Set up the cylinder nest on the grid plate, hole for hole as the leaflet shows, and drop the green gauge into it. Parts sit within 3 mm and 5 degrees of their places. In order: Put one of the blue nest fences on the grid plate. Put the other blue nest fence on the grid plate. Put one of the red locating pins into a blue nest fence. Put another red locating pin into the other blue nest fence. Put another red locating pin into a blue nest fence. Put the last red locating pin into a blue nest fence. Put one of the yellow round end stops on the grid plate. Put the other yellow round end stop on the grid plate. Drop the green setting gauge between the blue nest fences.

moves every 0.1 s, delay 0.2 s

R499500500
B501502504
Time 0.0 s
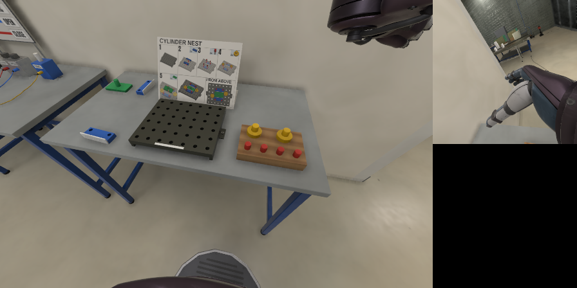C550 R575516346529535589595500469081t513490603i518589604m503590605r489590602l476588586e567482258

R499499499 B503508514
R497499500 B507515528
B510523542
B512529554
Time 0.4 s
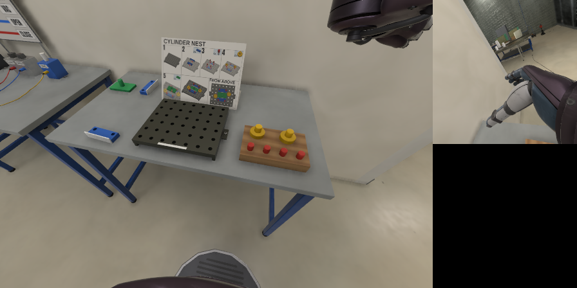C549 R575516346529535589595501469081t513490603i518589604m503590605r489590602l476588586e567482257

B514535564
B516538570
B516541574
B516541574
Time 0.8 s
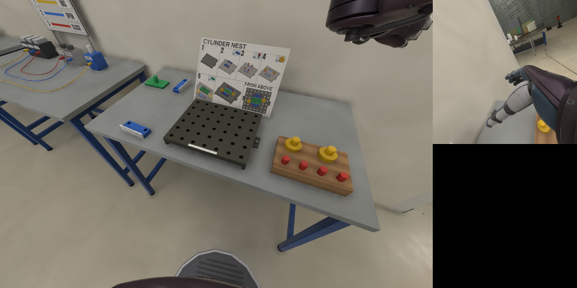C549 R575516346529535589595500469081t513490603i518589604m503590605r489590602l476588586e568482255

B515540572
B515537568
B513532559
B511526549
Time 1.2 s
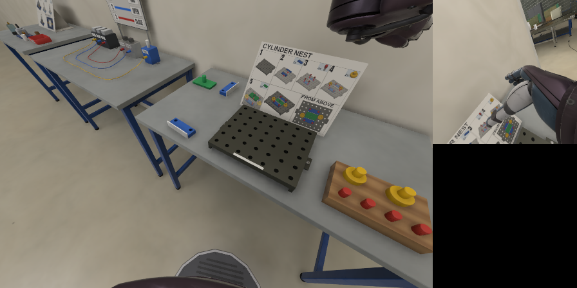C550 R575516346529535589595500469081t513490603i518589604m503590605r489590602l476588586e569482254

B508519537
R501499497 B505512523
hold
hold
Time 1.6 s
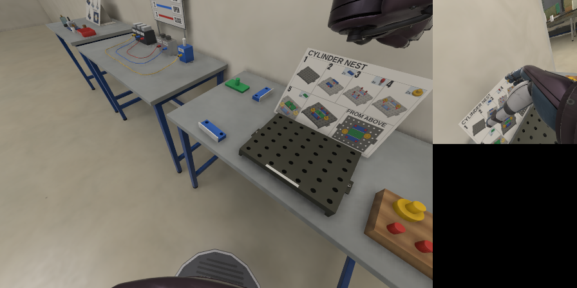C550 R576516346529535589595500469081t513490603i518589604m503590605r489590602l476588586e568482256

hold
hold
hold
hold
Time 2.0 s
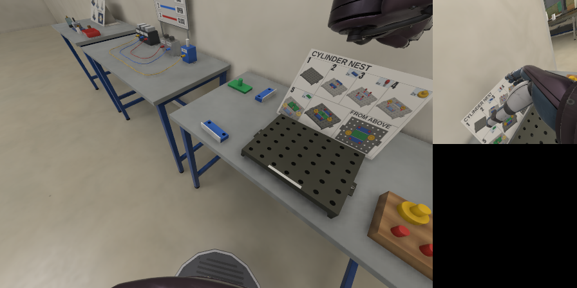C549 R576516346529535589595500469081t513490603i518589604m503590605r489590602l476588586e566482258

hold
hold
hold
Rr500498500
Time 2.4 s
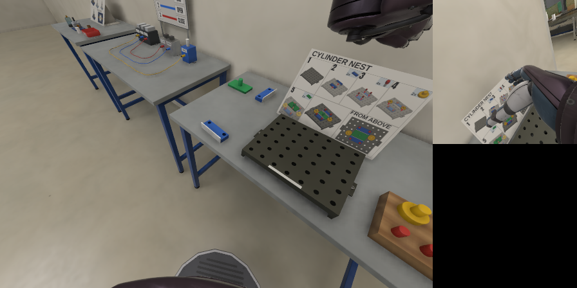C550 R575516346529535589595500469081t513490603i518589604m503590605r489590602l476588586e567482258

Ri501500500m501500500r500479500l501492504
Ri502500500r501454487l503466504
Rm502500500r502450465l506447486
Rr502467454l505456465
Rr501489469l502478463
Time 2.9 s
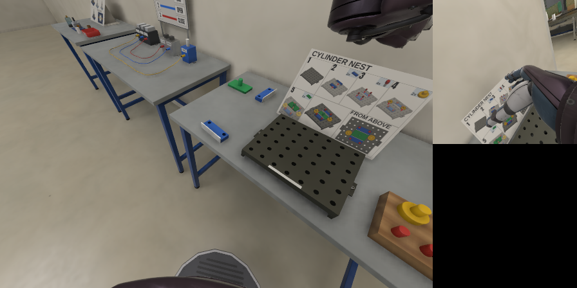C550 R575516346529535589595500469081t513490603i519589604m504590605r490567601l477576591e567482258

Rr501498486l500498478
Rr500500496l500500491
R497501500l501500496
R490507503498498500500l501500498
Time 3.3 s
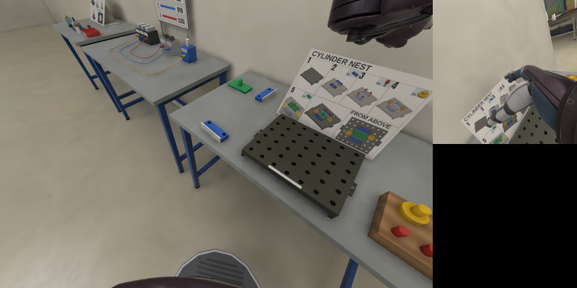C550 R575516346529535589595500469081t513489603i520589604m505590605r491534558l482532554e567482258

R481515508496495501500
R470525513494492501500
R463532516492490501500
R460535518490488502500
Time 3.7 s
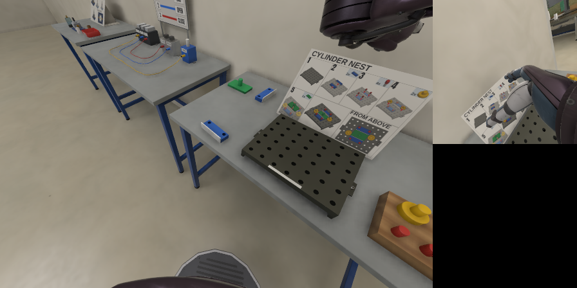C550 R572519348526538589596500472081t513489603i520589604m505590605r492534556l482533550e565483260

R459535518489487502500
R459535518488486501500e484510524
R459535518488486500500
R459535518487485499500
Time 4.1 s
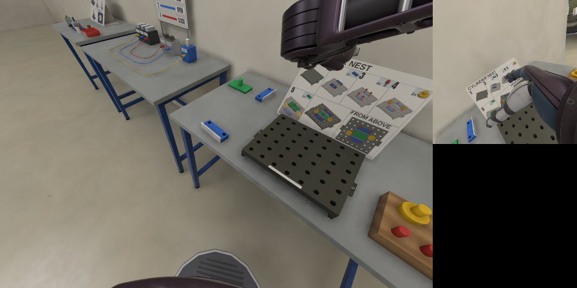C550 R556533355511550586599499487081t513489603i520589604m505590605r492534556l482533550e561486270

R459535518487485498500e492520527
R459535518487485498500e493524529
R460535518488485498500
R460534518488484497500
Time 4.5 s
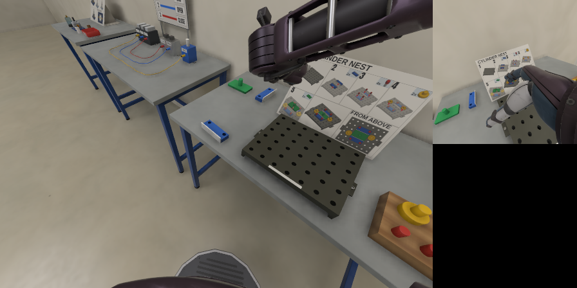C550 R539549362496565576600498508081t513489603i520589604m505590605r492534556l482533550e555492281

R458535518488484496500e485531527
R458535518488485495500e483534526
R460536518489485495500e479535524
R461538518490485494500e480541524
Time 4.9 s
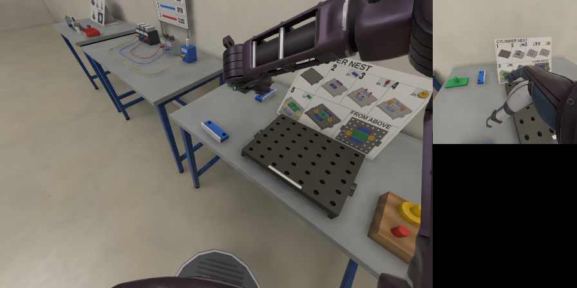C550 R522564370484578561595497530081t513489603i520589604m505590605r492534556l482533550e549504292

R463541516491486494500e484550523
R468544515491487494500e485555520
R472547513492488494500e484557515
R480547509494489494500e486554511
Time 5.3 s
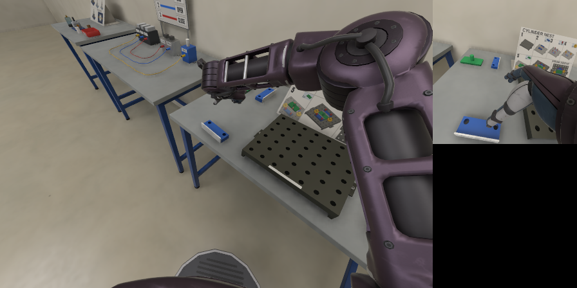C550 R506581377480588543587496549081t513489603i520589604m505590605r492534556l482533550e541521302

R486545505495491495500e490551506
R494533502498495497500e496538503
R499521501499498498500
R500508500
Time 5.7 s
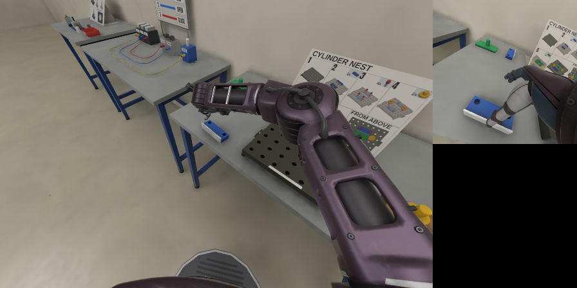C550 R497600380481594530578495563081t513489603i520589604m505590605r492534556l482533550e535543307

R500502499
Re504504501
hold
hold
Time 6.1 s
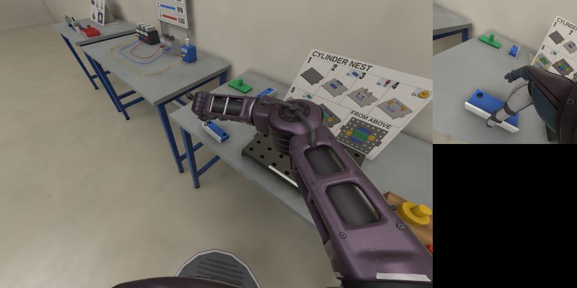C550 R496606381482594529576495564081t513489603i520589604m505590605r492534556l482533550e534549307

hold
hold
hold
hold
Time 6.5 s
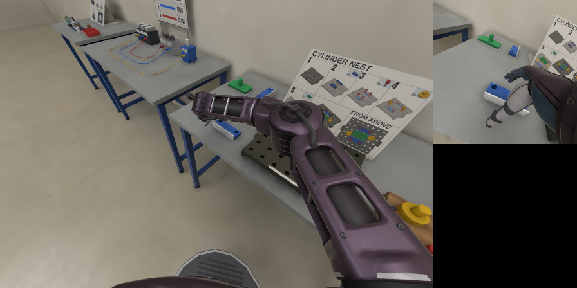C550 R496606381482594529576495564081t513489603i520589604m505590605r492534556l482533550e534550307

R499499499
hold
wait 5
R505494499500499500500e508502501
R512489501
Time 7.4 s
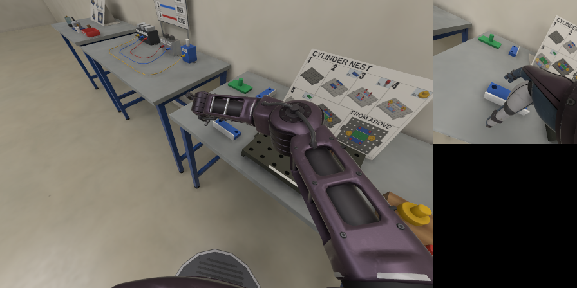C550 R496606381482594529576495564081t513489603i520589604m505590605r492534556l482533550e534550307

R524492504500497500500
R531497505500495500500
R525504503
R513507501
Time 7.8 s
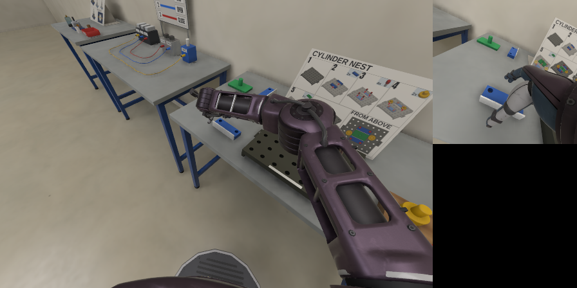C550 R501603382482594528575495566081t513489603i520589604m505590605r492534556l482533550e540549307

R503505500
hold
R499500499
hold
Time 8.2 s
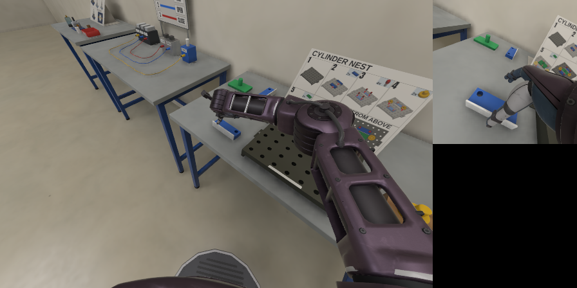C550 R508605383481594528573495568081t513489603i520589604m505590605r492534556l482533550e546549307

hold
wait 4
R499510499501499500500t500505501i500492501m500495500
R499521499
R499530499i500493501m500495500
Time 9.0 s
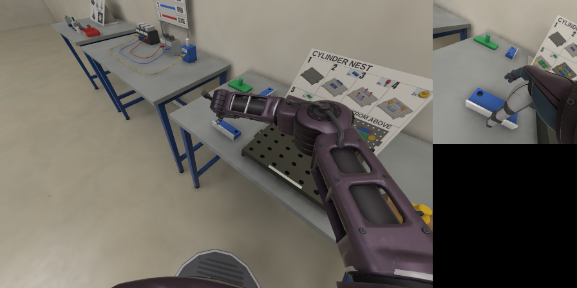C550 R508605383481594528573495568081t513490603i520589604m505590605r492534556l482533550e546550307

R499532499t500506500i500495500m500495500
R499527498t500506500i500495500m500495500
R499518498t500506500m500495500
R500509499t500506500i500496500m500495500e498509499
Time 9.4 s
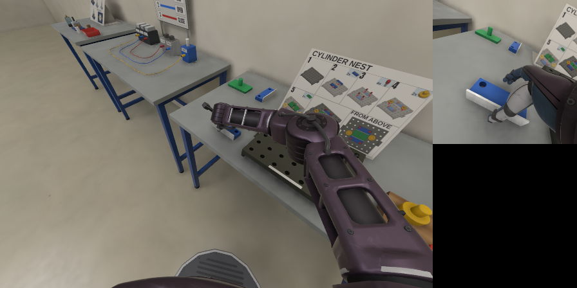C550 R508618383480594528572495569071t513497604i520579606m505583605r492534556l482533550e544556306

Rt500506500i500495500m500495500e500505499
Rt500506500m500495500
Rt500506500i500496500m500495500
Rt500505500i500495500m500495500
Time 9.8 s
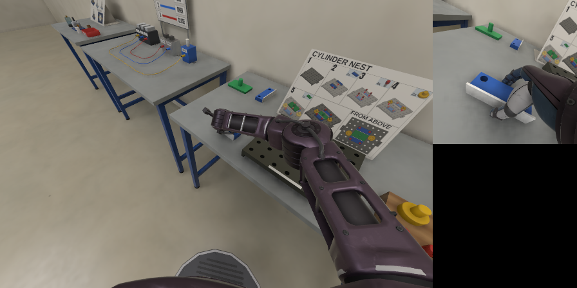C550 R508622382480594528572495569058t513504604i520573605m505576605r492534556l482533550e543560306

Rt500505500m500495500
Rt500505500i500501500m500495500
Rt499500500m500495500
Rt500503500i500498500m500499500
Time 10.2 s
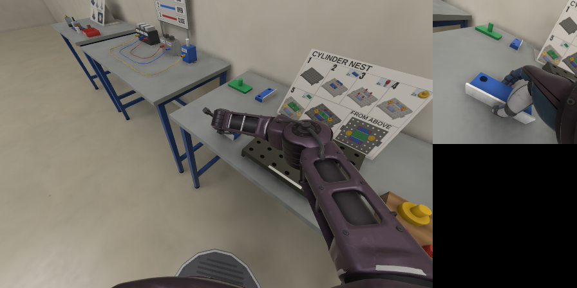C550 R508622383480594528572494569048t513510604i520570605m505570605r492534556l482533550e543560306

Rt501512499i500493500m500495499r500500498l500500498
Rt502521497i499489499m500491498
Rt502523496i499489499m500489498r500500497
Rt502523495i499488498m500488497l501500498
R499494499r500500498
R499484499r500500498l501500498
R502470499500500500500r500500498l500500498
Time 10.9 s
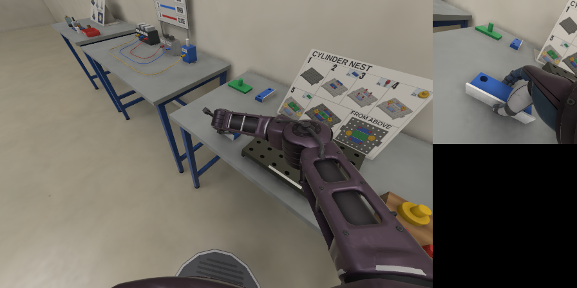C550 R508622382480594528572495569045t513512604i520569605m505569605r492534553l482533548e543560306

R507456497
R517452493t501523495r500500498l500500498
R529456489500499500500
R540466487
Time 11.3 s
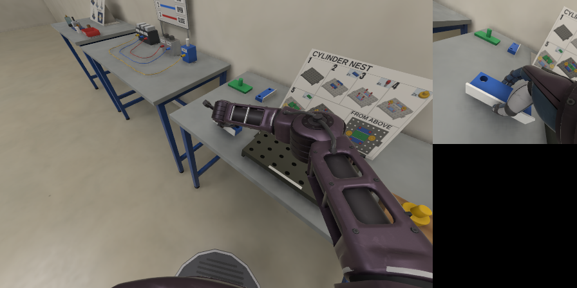C550 R510611382480594528572495569045t513511604i520569605m506569605r492534551l482533546e547554306

R548479485t502523495r500501498l500501499e546477484
R552489483e547482480
R553495482499499500500e546488477
R553498482
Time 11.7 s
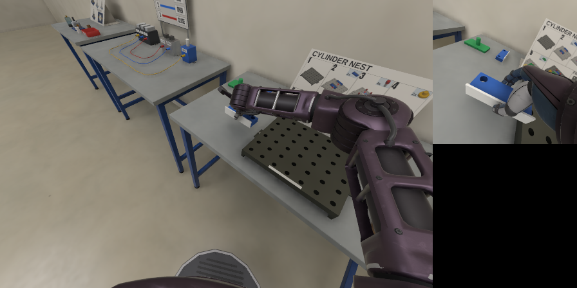C550 R524597377480594528572494570045t512511604i520569605m506569605r492534549l482533544e564543302

R553498482r500501499l500501499
R553498482500500500500
R551498482500499500500
R551499482
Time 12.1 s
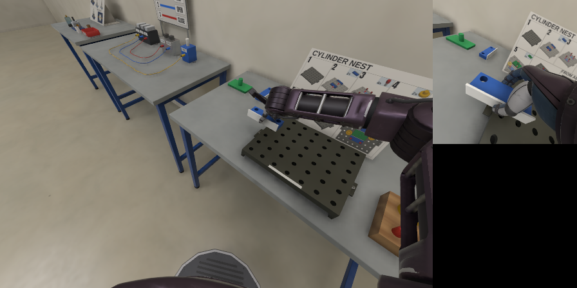C550 R547596370480594527571495570045t512511604i520569605m506569605r492535548l482534544e582539291

R553499482
R552500483
R551503483
R546511484500499500500
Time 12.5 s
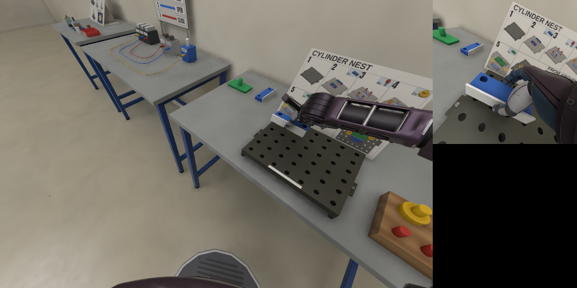C550 R569596363479594527570495571045t512511604i520569605m506569605r492535547l482535543e597540278

R538522487
R525526491t504523495m499488498r499501500
R511522495
R501512498
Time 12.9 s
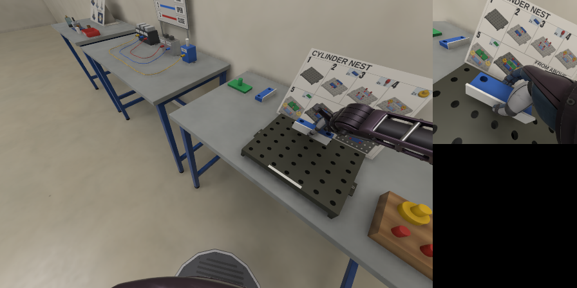C550 R588601357478594527570495572045t512511604i520569605m506569605r492535547l482535543e604544267

R498504499
hold
Rt501524495
hold
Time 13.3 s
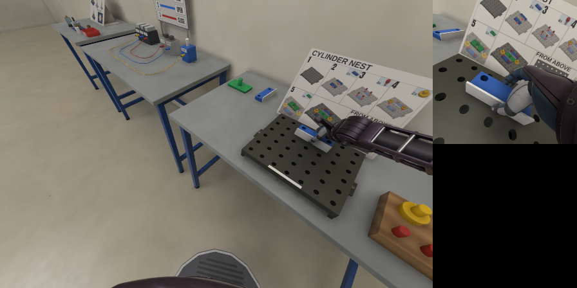C550 R591608356479594527570495572045t514511604i519569605m505568605r491536547l482535543e605547266

hold
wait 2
R498497499
hold
Rt500524495
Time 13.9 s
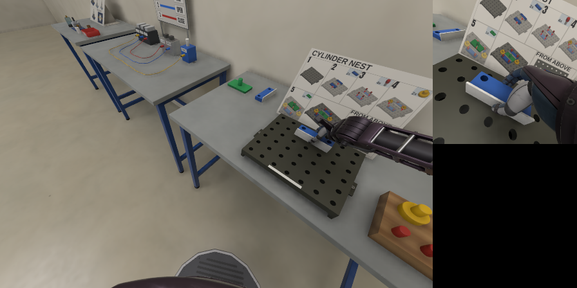C550 R591608356479594527570495572045t514511604i519569605m505568605r491536547l482535543e605547266

hold
hold
hold
hold
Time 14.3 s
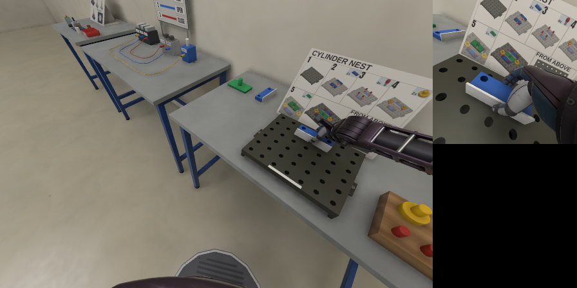C550 R591608356479594527570495572045t512511604i519569605m505569605r491536547l482535543e605547266

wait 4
R497501498499500499500
R495503497498501498500
R495504497
R496504498499500499500
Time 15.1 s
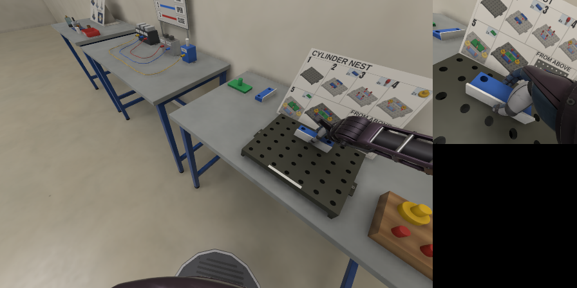C550 R591609356479594526570496571045t512511604i519569605m505569605r491536547l482535543e605547266

R497504498
R498503498
hold
hold
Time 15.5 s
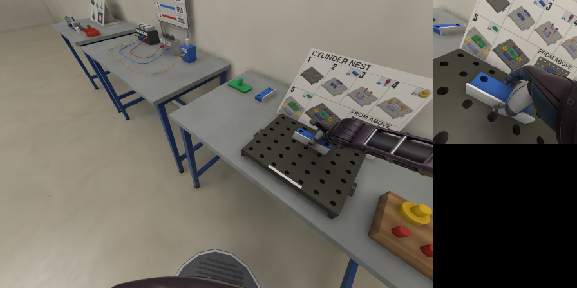C550 R590611355481595525570496571045t512511604i519569605m505569605r491536547l482535543e604548267

hold
R499501499t502518497i500491499m500491498
R499502499t501506500i500497500m500497500
R499501500t500499500i500501500m500501500
Rt499497500i500503500m500503500
R498500500t499495500i500505500m500505500
Rt500482499i500516500m500516500r500498502l500500501
Rt500484499i500513500m500513499r500499503l500498505
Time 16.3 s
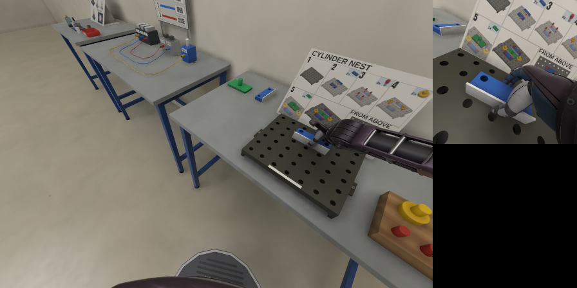C550 R590612355481595525570496571050t512509605i520571605m505571606r491536547l482535543e604548268

R499499499t501489500i500508500r500498506l500499503
Rt501498500m500502500
Rr500500503l501499502
Rr500500502l501499503
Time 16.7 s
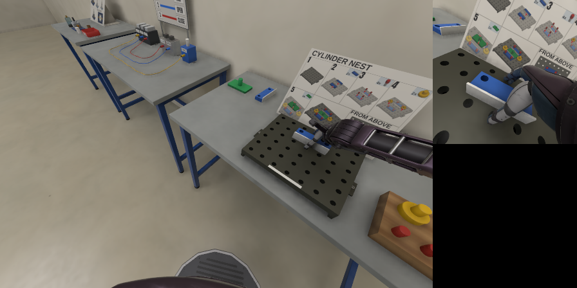C550 R590612355481595525570496571080t512492604i520585605m505585605r491534552l481533546e604548268

hold
Rr500500502
Rl500500501
hold
hold
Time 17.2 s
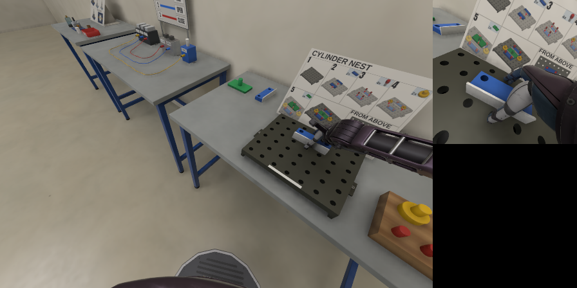C550 R590612355481595525570496571078t513494604i520585606m505585606r491534555l482533549e604548268

R499489499
R499477498
R497464494
R494458486
R487466471e510484476
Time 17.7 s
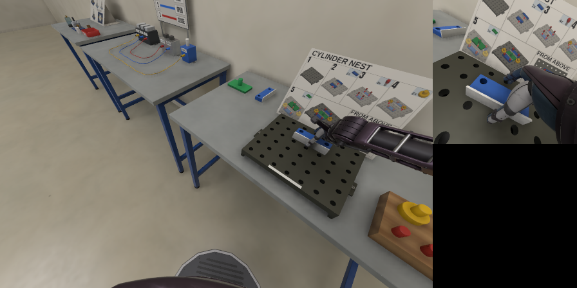C550 R590607355481595525570496571078t513494604i520585606m505585606r491534556l482533550e605546267

R481479457
R479490451
R479496452
R483499463
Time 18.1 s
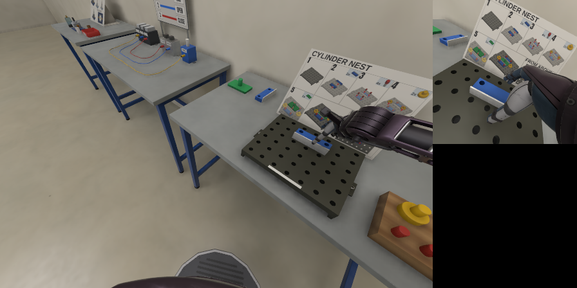C550 R585595345481595525570495571078t513494604i520585606m505585606r491534556l482533550e609541258

R488500474
R493500487
hold
hold
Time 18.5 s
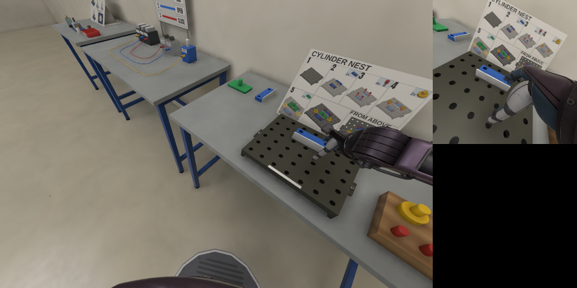C549 R579593329481595525570495571078t513494604i520585606m505585606r491534556l482533550e612542248

R499500500
hold
R499498499
R499494499e500493499
R499488500e500486499
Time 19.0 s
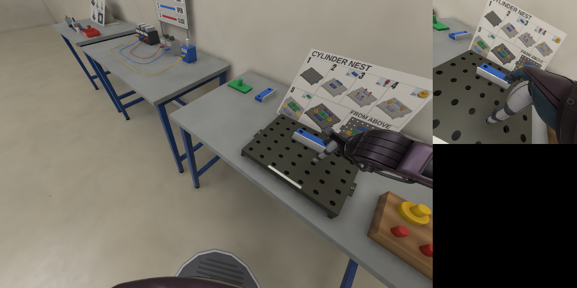C550 R578593328481595525570496571078t513494604i520585606m505585606r491534556l482533550e612542247

R498482500e500482500
R498478500e501480499
R499472500e500476499
R499475500e500477499
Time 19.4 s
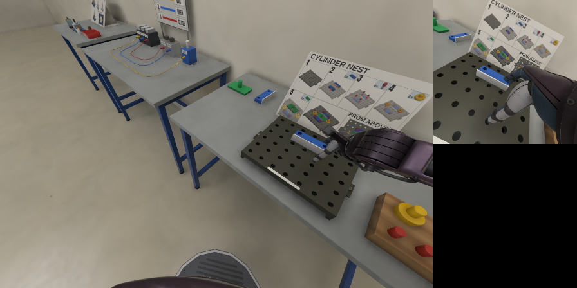C550 R578593328481595525570496571078t513494604i520585606m505585606r491534556l482533550e612541247

R499478499e500479499
R499479500e500479499
R499480500e500481499
R499482500e500483499
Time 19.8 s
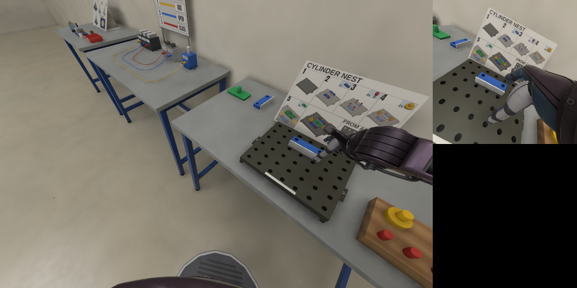C550 R578592328481595525570496571078t513494604i520585606m505585606r491534556l482533550e612541247

R499484499e500485499
R499483500e500484500
R499480500e500481500
R499477500e500477499
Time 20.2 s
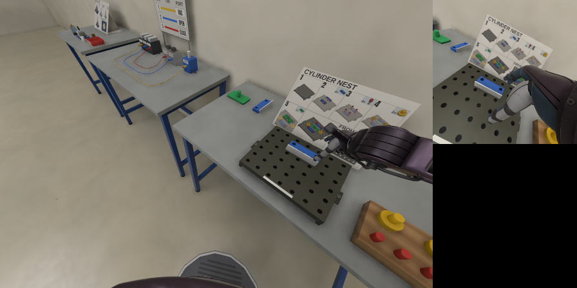C550 R578591328481595525570496571078t513494604i520585606m505585606r491534556l482533550e612541247

R498478499e500479499
R498479499e500480499
R499482500e500482500
R499479500e500480499
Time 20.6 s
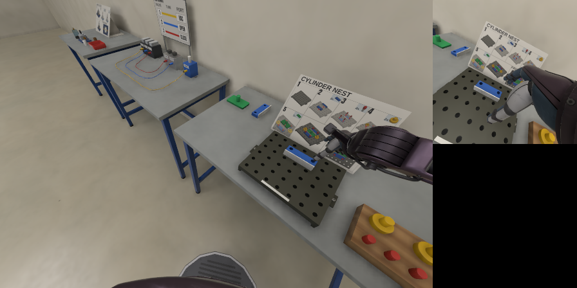C550 R578591328481595525570496571078t513494604i520585606m505585606r491534556l482533550e612541247

R499481500e500481499
R498482500e500484500
R499484500e500483500
R499487500e500483500
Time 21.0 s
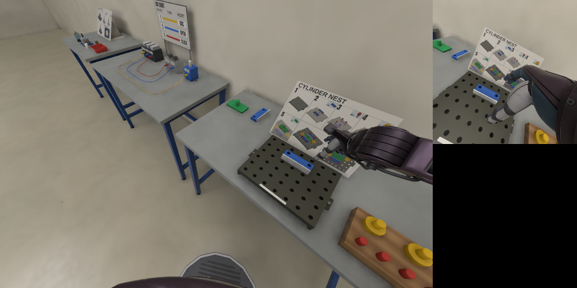C550 R578591328481595525570496571078t513494604i520585606m505585606r491534556l482533550e612541247

Re500489500
R499498499
hold
hold
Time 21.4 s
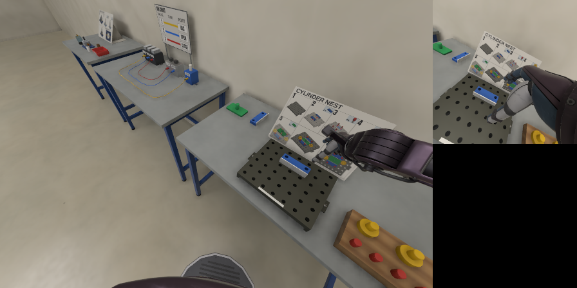C549 R578593328481595525570496571078t513494604i520585606m505585606r491534556l482533550e612542247

hold
hold
B506502500
B514505500
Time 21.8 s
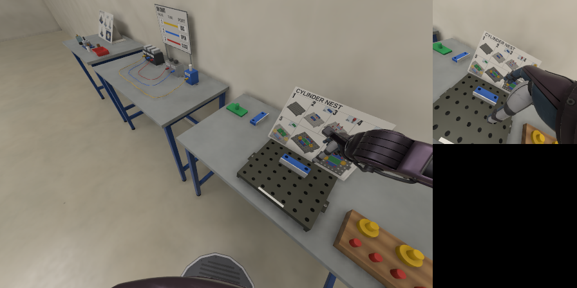C550 R578593328481595525570496571078t513494604i520585606m505585606r491534556l482533550e612542247

B523509500
B531512500
B539515499
B546518499
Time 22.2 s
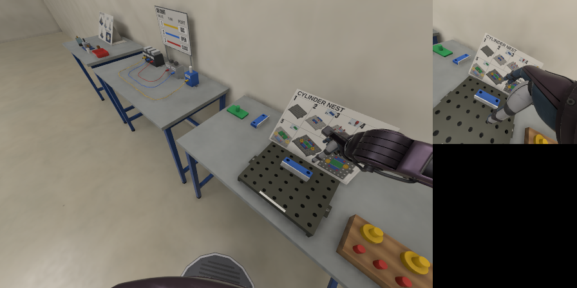C549 R578593328481595525570495571078t513494604i520585606m505585606r491534556l482533550e612542247

B551520500
B557522500
B562523499
B564524499
